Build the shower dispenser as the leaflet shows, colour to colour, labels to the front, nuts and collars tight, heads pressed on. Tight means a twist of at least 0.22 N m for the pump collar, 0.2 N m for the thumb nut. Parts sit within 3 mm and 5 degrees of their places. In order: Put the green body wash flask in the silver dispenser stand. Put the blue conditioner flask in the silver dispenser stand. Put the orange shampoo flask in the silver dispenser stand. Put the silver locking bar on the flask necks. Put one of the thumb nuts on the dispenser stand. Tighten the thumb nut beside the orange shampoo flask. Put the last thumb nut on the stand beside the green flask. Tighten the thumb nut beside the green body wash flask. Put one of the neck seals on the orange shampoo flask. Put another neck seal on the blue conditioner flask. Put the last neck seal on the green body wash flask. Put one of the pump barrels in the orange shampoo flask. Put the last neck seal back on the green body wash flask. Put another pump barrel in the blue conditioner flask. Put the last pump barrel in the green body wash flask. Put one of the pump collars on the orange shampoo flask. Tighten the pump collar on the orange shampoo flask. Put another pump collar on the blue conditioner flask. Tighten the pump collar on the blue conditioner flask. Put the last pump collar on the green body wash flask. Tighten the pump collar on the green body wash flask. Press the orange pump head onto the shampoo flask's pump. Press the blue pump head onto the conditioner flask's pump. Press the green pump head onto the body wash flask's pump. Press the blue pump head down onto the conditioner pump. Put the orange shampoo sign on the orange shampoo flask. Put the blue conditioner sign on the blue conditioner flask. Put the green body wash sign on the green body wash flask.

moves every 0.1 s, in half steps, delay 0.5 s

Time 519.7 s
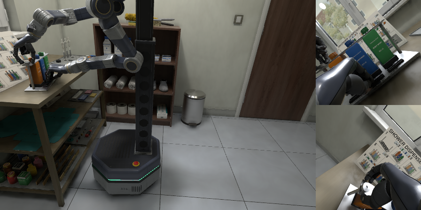C527 R332569496499600500401499486028t515525624i524568625m506568626r490540565l479539559e358519579 L341603527442582501582558500000t512452622i521451625m504448627r488453621l472451610e467565506

R498498500500530500500r500500497l501501497e507494469
R498498502500530500500t504530487i498487495m499484493r500500497
R498498504500530500500i499488496l500500498
R498498504500532500500m500483493r500500497l500500498
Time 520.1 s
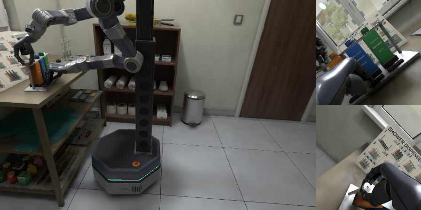C527 R332570496500600500400500494018t515530624i523563625m506564625r490540564l479539558e359519576 L342603527442582500582558500000t512452622i521451625m504448627r488453621l472451610e467565506

R499498506500532500500i498490496l500500498
R498498504500532502500
R498498504502532500500t507530487i497490496r500501498l500501498
R499498506502532500500
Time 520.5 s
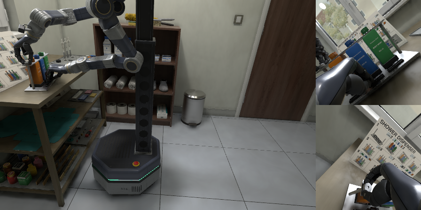C527 R332570495500600500401500515016t513532623i523560624m505564625r490540561l479540555e361519570 L342603527442582501582558500000t512452622i521451625m504448627r488453621l472451610e467566506

R499498506500530500500t510530487i498489496e511492471
R499498506500528500500t511530487r499501499l500501499
R499498506500520500500
Rt513530487l500501499
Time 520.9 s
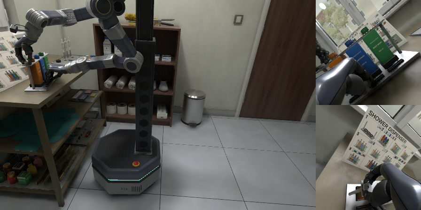C527 R332570495500600500408500538016t511532623i524560624m507564625r490541558l479540553e363519563 L342603527442582501582558500000t512452622i521451625m504448627r488453621l472451610e467566506

Rr500501499
Rt514529488
Rt511522492i498492497m499487494
Rt504508498i499497499m499496498
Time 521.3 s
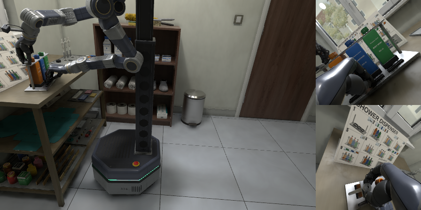C527 R332570495500600500416500555015t509532623i524560624m507564625r490542557l478541551e366518558 L342603527442582501582558500000t512452622i521451625m504448627r488453621l472451610e467566506

Rt500499500i500501500m500501500r500499501
R500498504t500498500i500502500m500502500
Rt501498500i500504500m500504500
R502498502t501498499i500504500m500505500
Rt504491500i500511501m500508500r500498503l501498502
Rt506490500i500509501r500499506l501498505
Rt505494501m499504500l500499504
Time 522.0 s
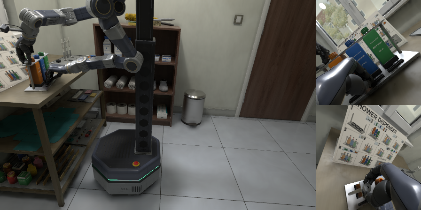C527 R331569496500600500417500555019t508529623i524561624m507565625r490542556l478542551e366518558 L342603527442582501582558500000t512452622i521451625m504448627r488453621l472451610e467565506

Rr500500503l499501504
R502496502t501501501i500501500r500500502l500499504
R500478502r500500502
R499458508r500500502l501499503
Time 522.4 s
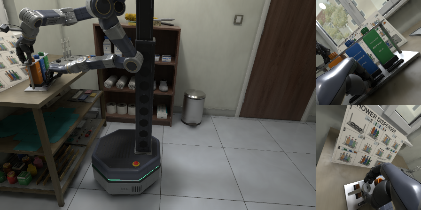C527 R331569496500600500417500556032t511523623i524569625m507572625r490540558l479541552e366518558 L341603527442582501582558500000t512452622i521451625m504448627r488453621l472451610e467565506

R493446529500496500500r500500502
R488448554500490500500r500500502e467480564
R478466581500480500500e460490595
R472486599500472500500e464506618
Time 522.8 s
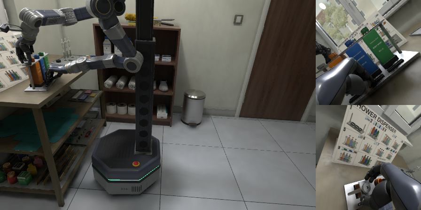C527 R332569496500600500417500556039t514519624i524573625m506574625r490540563l478540558e365517558 L341603527442582501582558500000t512452622i521451625m504448627r488453621l472451610e467565506

R471500606500470500500e475512629
R471508604500468500500e488508630
R471512604500468500500
R473512603500468500500
